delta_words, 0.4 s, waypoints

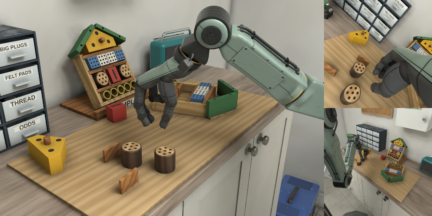R -14 356 744, -1 100 0, -86 -1 50, 23, tips 19 36 149, 31 77 150, 8 77 150, -13 48 80. Base. Camera 469, 0 40 92, 100 0 0

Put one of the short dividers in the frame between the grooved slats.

R left 45 down 14 near 100 cw 2t500500500i500500500m500500500r500500500 B500500500
